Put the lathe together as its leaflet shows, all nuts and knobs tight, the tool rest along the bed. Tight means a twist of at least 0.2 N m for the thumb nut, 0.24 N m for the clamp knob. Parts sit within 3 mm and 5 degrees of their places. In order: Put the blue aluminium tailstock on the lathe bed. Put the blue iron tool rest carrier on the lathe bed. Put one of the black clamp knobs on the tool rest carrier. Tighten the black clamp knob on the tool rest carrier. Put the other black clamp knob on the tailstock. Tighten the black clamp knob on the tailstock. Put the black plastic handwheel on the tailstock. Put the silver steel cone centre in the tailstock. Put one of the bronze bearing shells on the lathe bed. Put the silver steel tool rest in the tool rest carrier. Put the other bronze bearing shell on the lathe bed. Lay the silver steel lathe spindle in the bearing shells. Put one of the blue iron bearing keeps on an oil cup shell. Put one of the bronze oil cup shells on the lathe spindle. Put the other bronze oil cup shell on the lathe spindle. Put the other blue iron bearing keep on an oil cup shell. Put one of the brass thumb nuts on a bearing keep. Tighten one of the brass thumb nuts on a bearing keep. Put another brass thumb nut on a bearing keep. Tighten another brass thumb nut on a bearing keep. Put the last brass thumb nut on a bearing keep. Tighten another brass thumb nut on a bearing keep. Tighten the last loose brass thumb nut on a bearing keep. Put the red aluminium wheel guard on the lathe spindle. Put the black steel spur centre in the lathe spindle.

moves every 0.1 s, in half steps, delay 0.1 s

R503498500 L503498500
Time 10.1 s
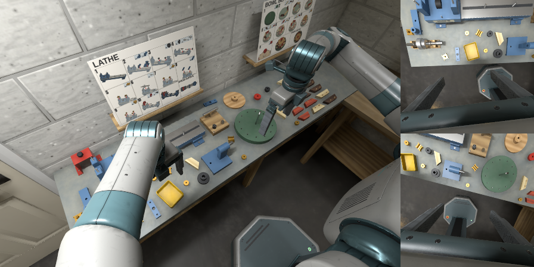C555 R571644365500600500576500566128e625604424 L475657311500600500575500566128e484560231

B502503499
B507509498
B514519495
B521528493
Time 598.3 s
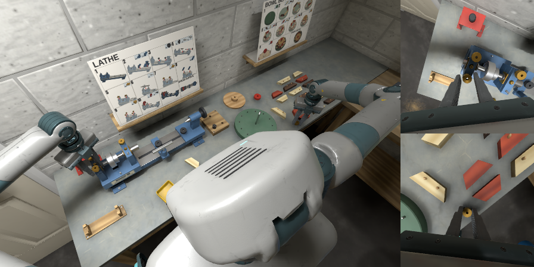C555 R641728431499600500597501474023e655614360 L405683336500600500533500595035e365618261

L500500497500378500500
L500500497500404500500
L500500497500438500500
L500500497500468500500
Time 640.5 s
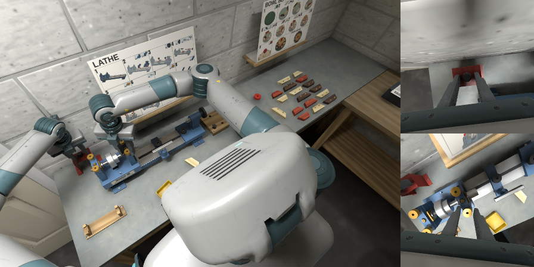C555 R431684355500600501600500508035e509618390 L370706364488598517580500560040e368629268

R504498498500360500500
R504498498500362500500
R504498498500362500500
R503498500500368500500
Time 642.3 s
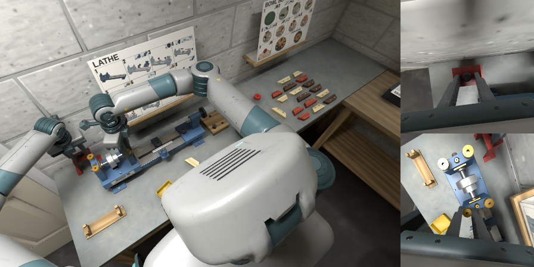C555 R431684355500600500501500600024e509617390 L370706364488598517580500560040e368629268

R503498500500638500500
R503498500500642500500
R504498498500642500500
R504498498500642500500
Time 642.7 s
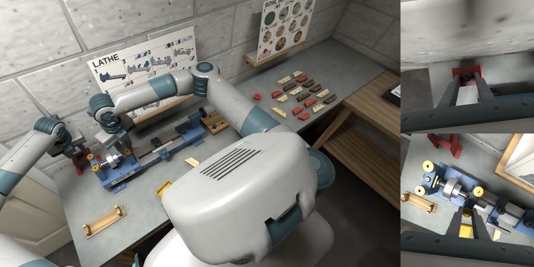C555 R431684355500600500568500573024e509617390 L370706364488598517580500560040e368629268

R504498498500642500500
R504498498500642500500e495518496
R503498500500642500500
R503498500500642500500
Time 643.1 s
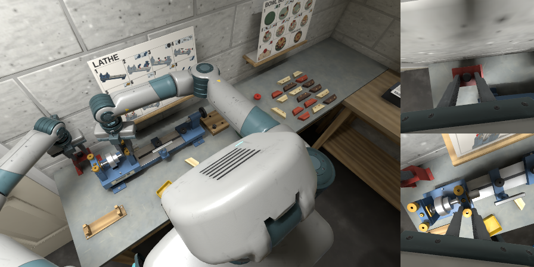C555 R431684355500600500600500501024e509619390 L370706364488598517580500560040e368629268

R503498500500642500500
R501498498500644500500
R501498498500644500500
R501498498500642500500
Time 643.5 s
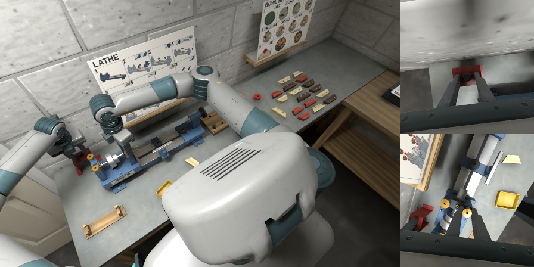C555 R431684355500600500570500428024e509621390 L370706364488598517580500560040e368629268

R501498498500642500500
R501498498500642500500
R501496498500642500500
R501496498502642501500
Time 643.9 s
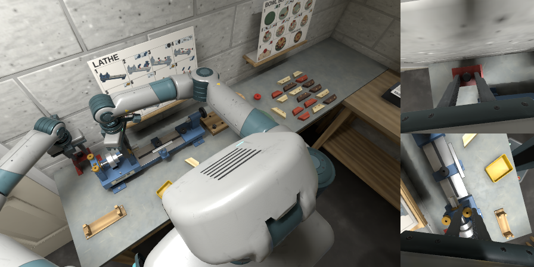C555 R431684355501600500496500400024e508622390 L370706364488598517580500560040e368629268

R501496498502642501500
R501496498502644501500
R501496498502644501500
R503496500502642501500
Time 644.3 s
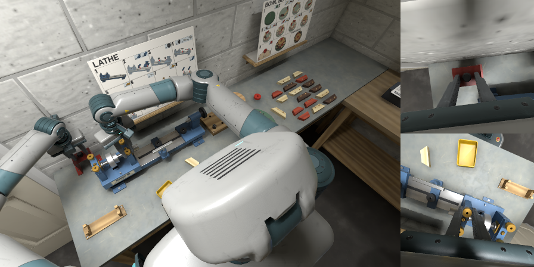C555 R431684355501600500425500434024e508624389 L370706364488598517580500560040e368629268

R503496500502642501500
R503496500500642500500
R503496500500636500500
R503496500500598500500
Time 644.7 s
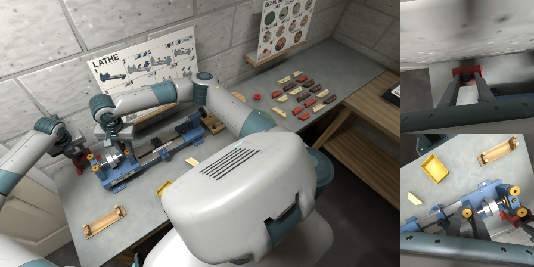C555 R431684355500600500400500509024e508627389 L370706364488598517580500560040e368629268

hold
hold
hold
hold
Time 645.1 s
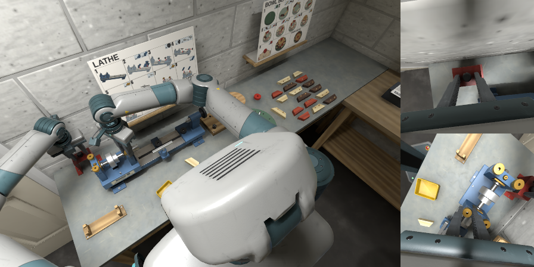C555 R431684355500600500413500549024e508628389 L370706364488598517580500560040e368629268

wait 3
R501496498
hold
hold
R501494498500500500515
R501494498500500500511
R503496500
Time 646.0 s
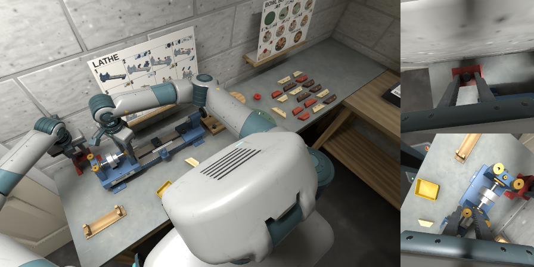C555 R431683355500600500413500550037e508628389 L370706364488598517580500560040e368629268

hold
R506500500500478500500
R504500498500436500500
R503498500500396500500
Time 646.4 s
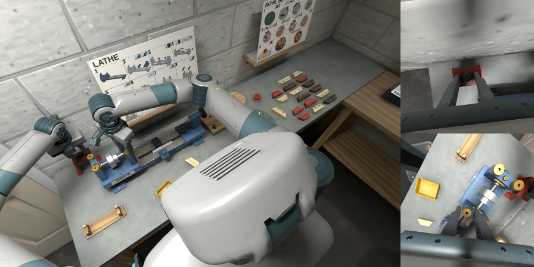C555 R431684355501600500410500545035e508628389 L370706364488598517580500560040e368629268

R503498500499372502500
R503496500499364502500
R504498501499362502500
R503498500502362501500
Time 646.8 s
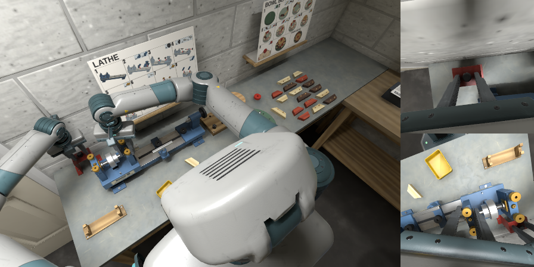C555 R431684355500600500403500476035e508626389 L370706364488598517580500560040e368629268

R503498500502362501500
R504498498500362500500
R503498500500360500500
R503498500500362500500
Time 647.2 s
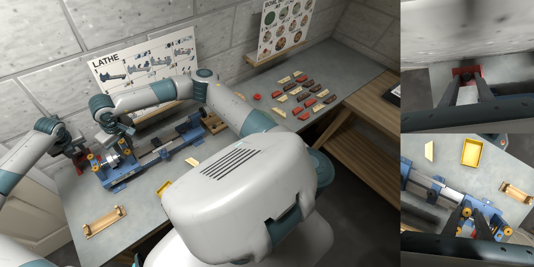C555 R431684355500600500448500414035e508623389 L370706364488598517580500560040e368629268

R503496500500362500500
R503496500500362500500
R503498500500362500500
R503498500500362500500
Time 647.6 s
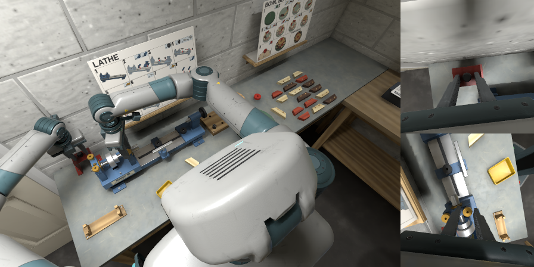C555 R431683355500600501525501403035e508621390 L370706364488598517580500560040e368629268

R503498500500362500500
R503498500500360500500
R504498498500360500500
R504498498500362500500
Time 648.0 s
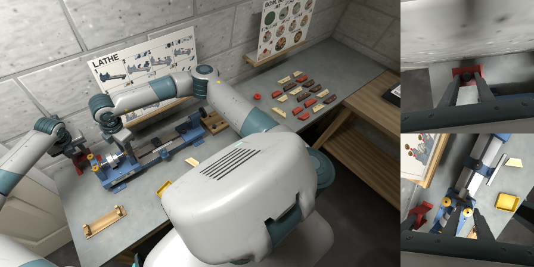C555 R431683355500600501586500449035e508619390 L370706364488598517580500560040e368629268

R504498498500362500500
R503498500500362500500
R503498500500362500500
R503498500500362500500
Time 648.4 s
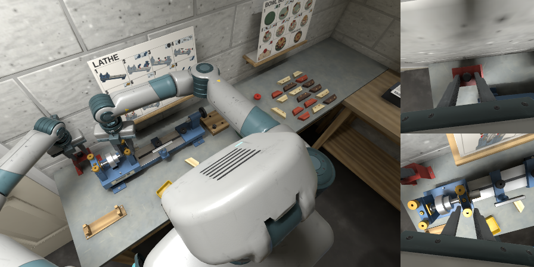C555 R431683355500600500597500526035e509618390 L370706364488598517580500560040e368629268

R504498498500362500500
R504498498501360498500
R503498500501360498500
R503498500500376500500
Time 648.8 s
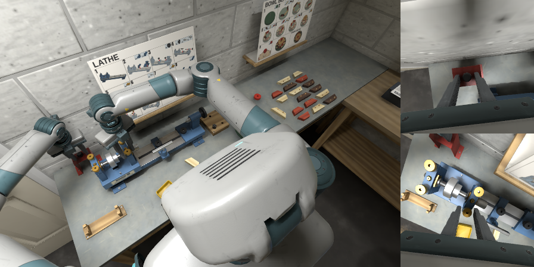C555 R431683355500600500550500587035e509617390 L370706364488598517580500560040e368629268

R503498500500404500500
R503500500500438500500
hold
hold
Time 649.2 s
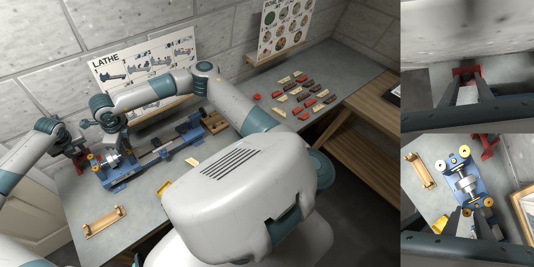C555 R431684355500600500499500600035e509616390 L370706364488598517580500560040e368629268

hold
R504498498500500500465
hold
hold
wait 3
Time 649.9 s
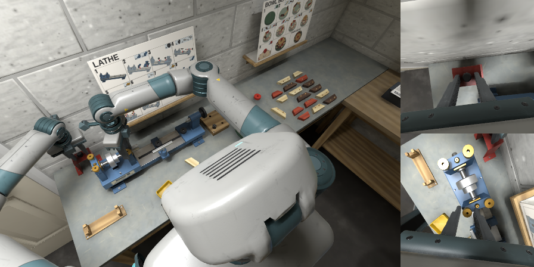C555 R431684355500600500497500600035e508616390 L370706364488598517580500560040e368629268

hold
hold
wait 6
R503500500500544500500
R503500500500590500500
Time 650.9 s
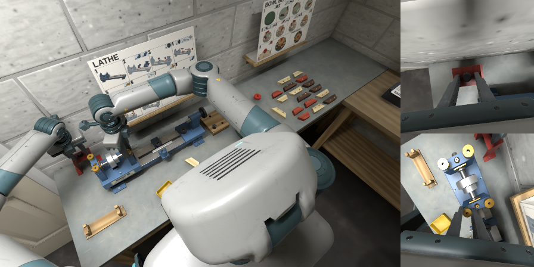C555 R431684355500600500497500600022e508616390 L370706364488598517580500560040e368629268

R504498498502626501500
R504498498502638501500
R504498498502640501500
R504498498500642500500
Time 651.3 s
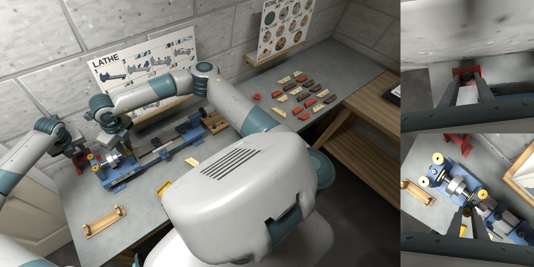C555 R431684355500600500552500585022e508617390 L370706364488598517580500560040e368629268

R503498497500642500500e497518497
R503498497500642500500
R501498498500642500500
R501498498500642500500 L503496500
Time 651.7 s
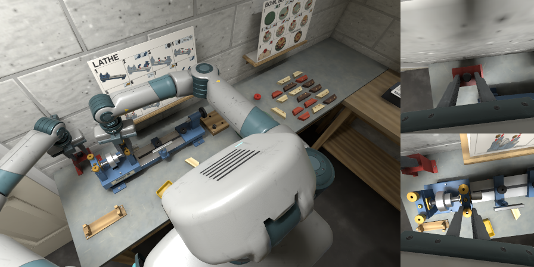C555 R431684355500600500598500522022e508619390 L370706364488598517580500560040e368630268

R501498498500642500500
R501498498502642501500
R501498498502644501500
R501498498502644501500
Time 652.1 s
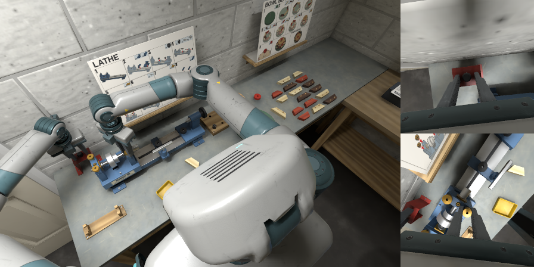C555 R431684355500600500583500444022e508620390 L370706364488598517580500560040e368630268

R501498498502642501500
R501498498502642501500
R501498498502642501500
R501498498502642501500e498520496
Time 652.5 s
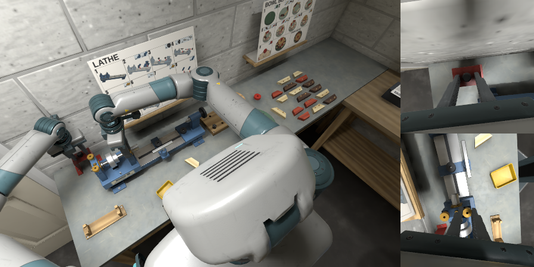C555 R431684355501600500517500401022e508622390 L370706364488598517580500560040e368630268

R500498500502642501500
R500498500502642501500
R500498500502644501500
R500498500502644501500
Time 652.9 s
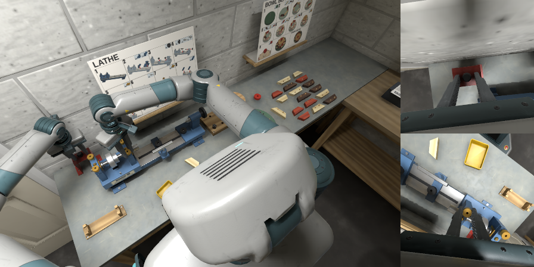C555 R431684355501600500440500420022e508624389 L370706364488598517580500560040e368629268

R500498500502644501500
R500496500502642501500
R500498500502642501500
R502498501500634500500
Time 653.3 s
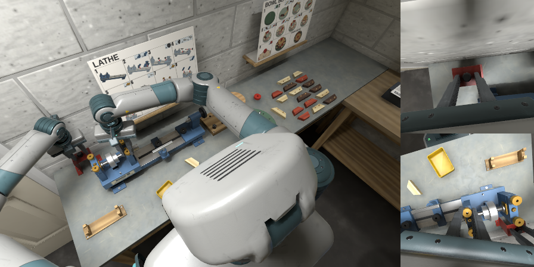C555 R431684355500600500401500489022e508627389 L370706364488598517580500560040e368629268

R502498501500598500500
hold
hold
hold
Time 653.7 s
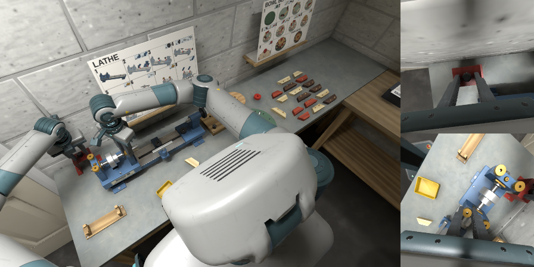C555 R431684355500600500412500548022e508629389 L370706364488598517580500560040e368629268

hold
hold
R503498500500500500514
R503498500500500500513
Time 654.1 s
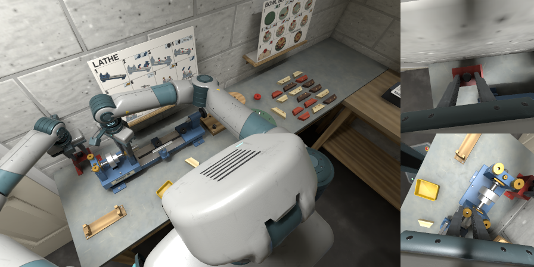C555 R431684355500600500413500550022e508629389 L370706364488598517580500560040e368629268

hold
hold
R503496500500476500500
R503498500500434500500
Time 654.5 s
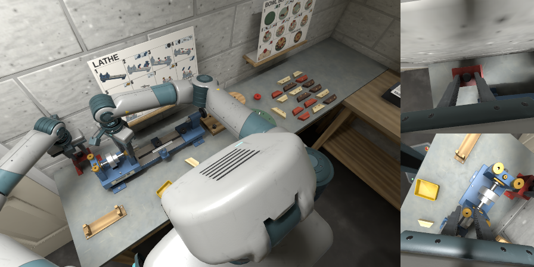C555 R431684355500600500413500550035e508629389 L370706364488598517580500560040e368629268

R503498500502394501500
R503498500502372501500
R504498498500364500500
R504498498500362500500
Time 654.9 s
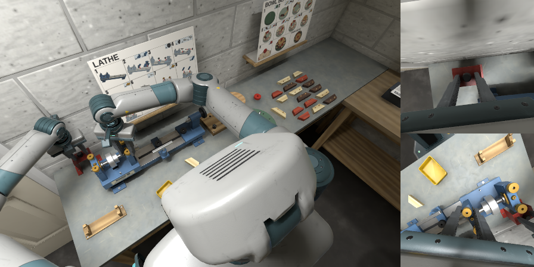C555 R431684355500600500400500495035e508627389 L370706364488598517580500560040e368629268

R503498500500362500500
R503496500500362500500
R503496500500362500500
R503498500500362500500
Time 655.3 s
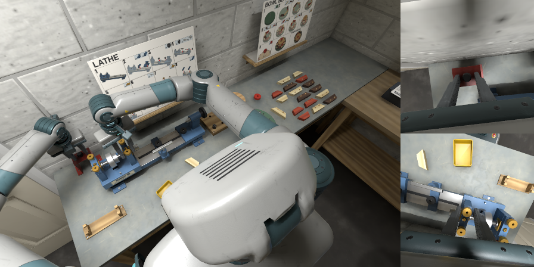C555 R431684355500600500433500426035e508624389 L370706364488598517580500560040e368629268

R503498500500362500500
R501498498500362500500
R503496500500362500500
R504498498500362500500
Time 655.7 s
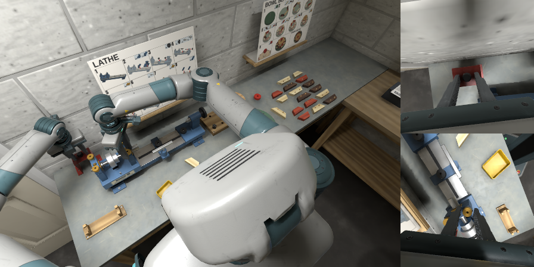C555 R431684355500600501505501400035e508622390 L370706364488598517580500560040e368629268

R504498498500362500500
R504500498498360499500
R503498500498360499500
R503498500500362500500
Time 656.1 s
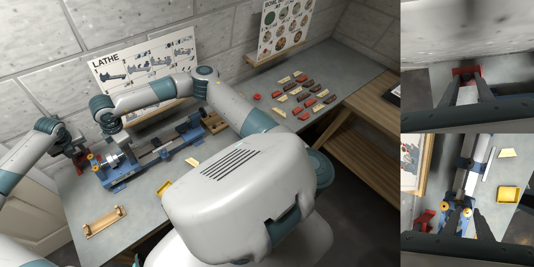C555 R431684355500600500575500434035e508620390 L370706364488598517580500560040e368629268

R503498500500362500500
R503498500500362500500
R503498500500362500500
R503498500500362500500
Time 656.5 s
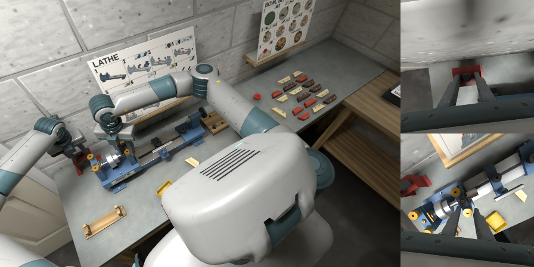C555 R431684355500600500600500506035e508619390 L370706364488598517580500560040e368629268

R503498500500362500500
R504498498500360500500
R504498498500360500500
R504498498500362500500
